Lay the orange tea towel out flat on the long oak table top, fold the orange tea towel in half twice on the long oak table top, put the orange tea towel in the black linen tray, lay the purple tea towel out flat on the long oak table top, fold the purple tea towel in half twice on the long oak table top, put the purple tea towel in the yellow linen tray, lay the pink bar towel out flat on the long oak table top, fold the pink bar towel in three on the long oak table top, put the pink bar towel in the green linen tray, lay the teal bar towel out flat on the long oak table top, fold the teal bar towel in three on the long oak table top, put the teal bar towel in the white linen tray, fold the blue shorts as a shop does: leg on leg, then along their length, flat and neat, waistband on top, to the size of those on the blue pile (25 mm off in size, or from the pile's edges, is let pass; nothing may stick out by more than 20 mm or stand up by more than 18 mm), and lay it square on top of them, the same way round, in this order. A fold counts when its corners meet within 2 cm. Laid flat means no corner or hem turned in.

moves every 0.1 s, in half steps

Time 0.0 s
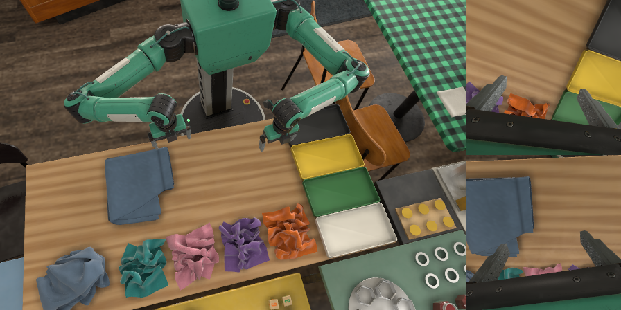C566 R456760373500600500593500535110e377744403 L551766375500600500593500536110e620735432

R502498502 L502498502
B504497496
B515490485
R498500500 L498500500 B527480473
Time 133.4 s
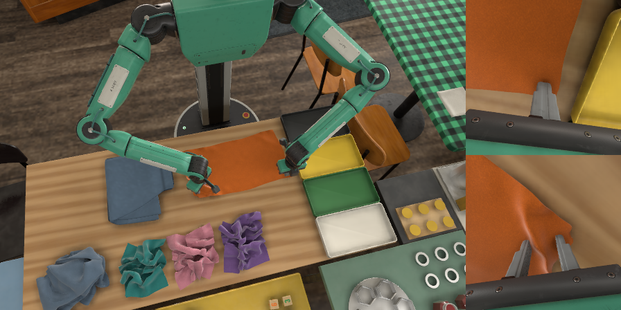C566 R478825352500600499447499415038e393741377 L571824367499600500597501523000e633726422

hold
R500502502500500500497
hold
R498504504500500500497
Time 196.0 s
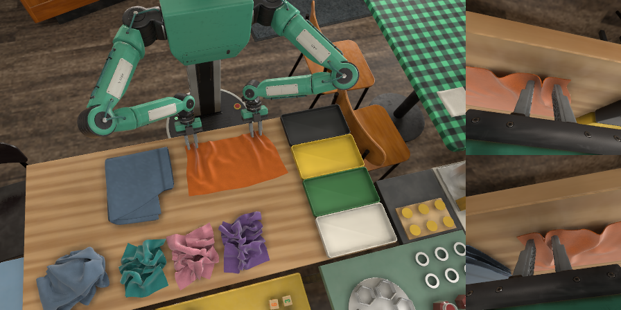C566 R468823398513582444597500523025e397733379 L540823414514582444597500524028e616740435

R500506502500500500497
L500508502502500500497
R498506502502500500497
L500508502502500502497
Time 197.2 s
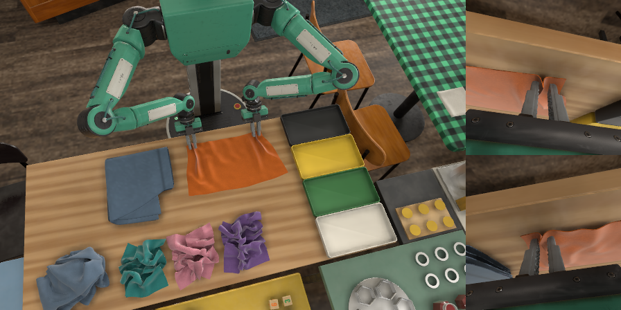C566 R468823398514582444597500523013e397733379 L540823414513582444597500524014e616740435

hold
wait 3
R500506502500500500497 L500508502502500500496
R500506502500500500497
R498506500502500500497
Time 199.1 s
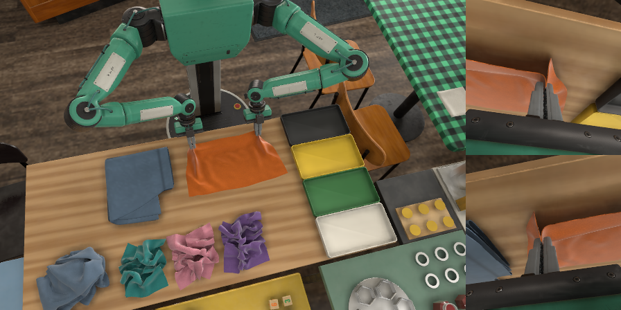C566 R469813394509591459597500523002e389723381 L541813410510591460597500523003e620727437

R506462478523500506500 L508464477523500506500
R507464475523500506500 L507468475523500506500
R507464475523500506500 L505468474523500506500
R507470473524500504500 L507472475524500504500
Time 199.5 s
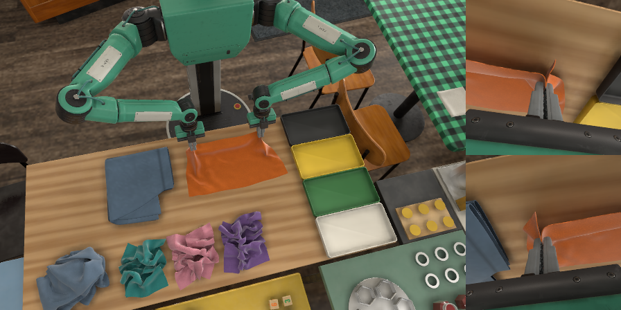C566 R470806388505597476597501523002e386712383 L542806404506597477597500523003e622717439

R507478469524500504500 L507476471524500504500
R507480467523500506500 L507480469523500506500
R507480467523500506500 L507480467523500506500
R509484467523500506500 L509484467523500506500
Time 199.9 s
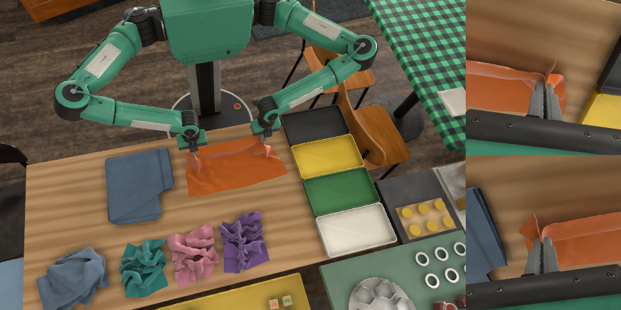C566 R472801380501600494597501523002e386708383 L544802397501600494597500523003e621713439

R507492467523500506500 L509490467523500506500
R507496467524500504500e523504492 L507494467522500506500
R506496464524500504500e525508490 L506494464522500504500e478504478
R508496465522500506500 L505496466524500504500e476506474
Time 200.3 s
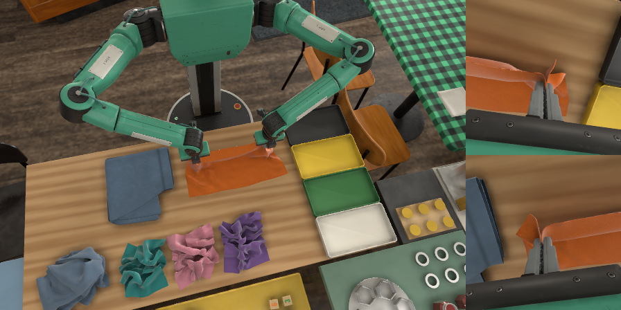C566 R474801373497599512597500523002e390708382 L546801389497599512597500523003e618714436

R510500465522500506500 L505500466523500506500e475514471
R509504467524500504500 L507506467522500506500
R509508469523500506500 L509508467522500504500
R507510469522500506500 L507510469524500504500
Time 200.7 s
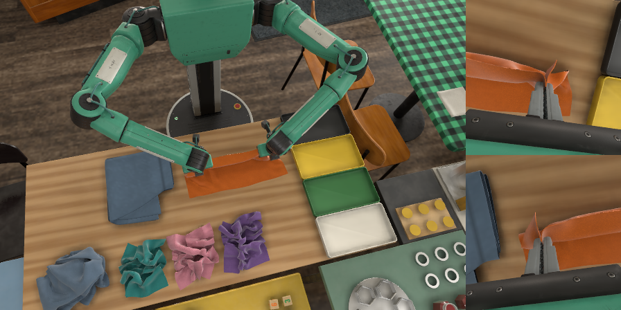C566 R476802365493596529597500523002e397712379 L547802382493595529597500523003e613717430

R507514469522500506500 L507512471523500506500
R507516471524500504500 L507514471522500506500
R507518471523500506500 L507516471522500504500
R507520473522500506500 L507520475524500504500
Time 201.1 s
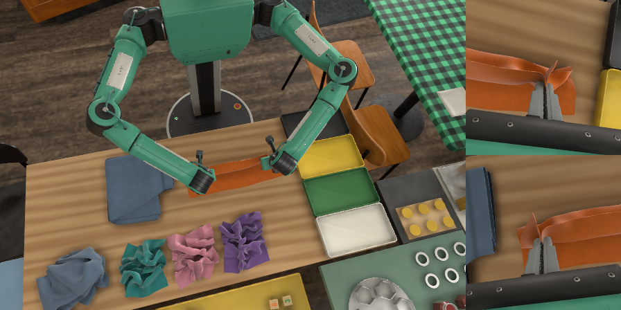C566 R477806358489589545597500523002e407720376 L549806375489588545597500523003e605724424

R508522477522500506500 L506522478523500506500
R506522478522500506500 L506524480522500506500
R506524480523500506500 L506526482522500504500
R504526484523500506500 L504528484522500504500
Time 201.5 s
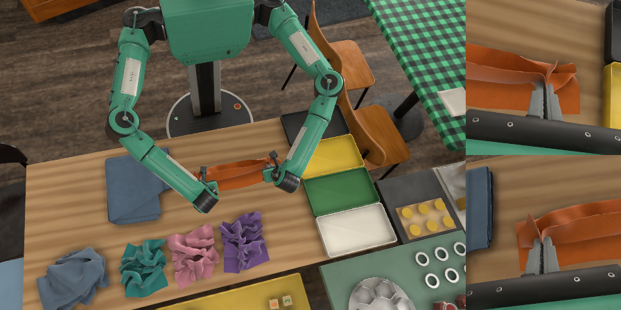C566 R479811353485579560597500523002e419729375 L550811370485579560597500524003e595733418

R501528488522500506500e574550503 L503530486522500504500
R501530488522500504500e582552508 L503530488524500504500
R503526488520500504500e585560512 L503526490522500504500
R503516494514500503500 L500516496514502503500
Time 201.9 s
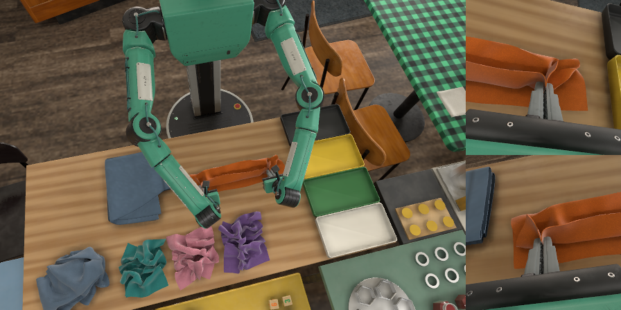C566 R479817350483568572597500523002e433740377 L551818367482567572597500524003e581744413

hold
hold
hold
hold
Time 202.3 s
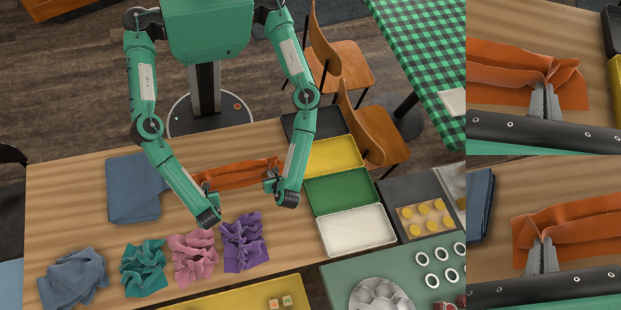C566 R479817350483567572597500523002e436742377 L551818367483567573597500523003e578745412

hold
hold
hold
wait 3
R498496502 L500496502
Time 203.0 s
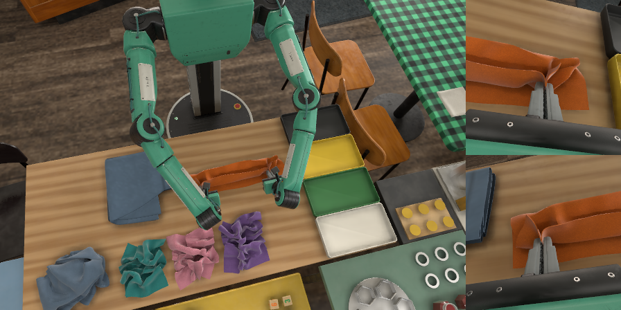C566 R479817350483567572597500523002e436742377 L551818367483567573597500523003e578745412

R498490500504500500500 L502490498504500500500
R498484496508500503500 L504484496508500503500
R499482494510500503500e551514511 L504486500512500503500e443500482
R501482494508500503500e553508511 L504482496e434488479
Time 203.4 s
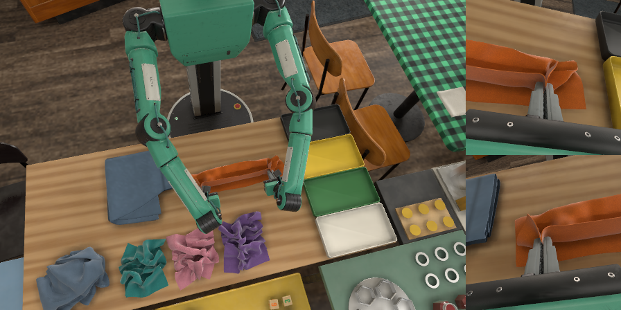C566 R479815348482562576597500523002e441743378 L552816366482561577597500523003e572745410

R500484498e539508510 L503480492502500500500e449492485
Re523508508 Le470504495
R497498506
hold
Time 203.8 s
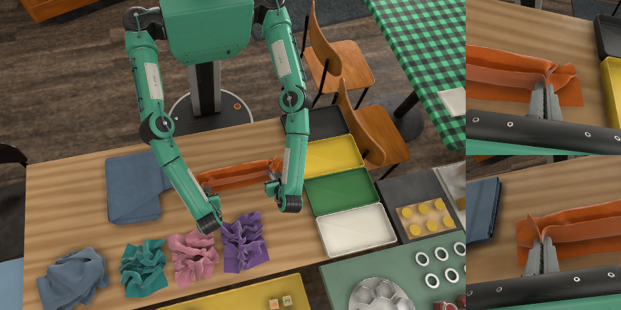C566 R479813347482562576597500523002e444742379 L552814364481561577597500523003e567743408

hold
hold
hold
R497496506 L499496508
R497496508 L499494510
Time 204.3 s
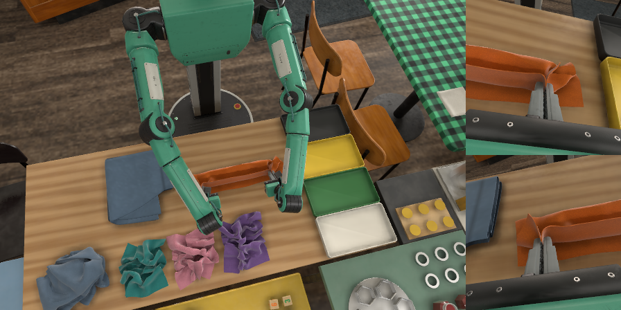C566 R479813347481562576597501523002e444742379 L552814365481561577597500524003e568742408

L499494510
R497498506
hold
hold
hold
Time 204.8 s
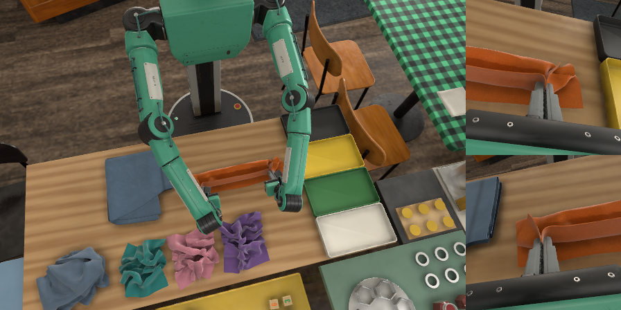C566 R479814348482562576597501523002e443742379 L552814365481561577597500524003e569741409

R497498508 L501500512
R495500512 L500502516
R492502515 L500502518e516506506
R494502516 L498500518e516510506
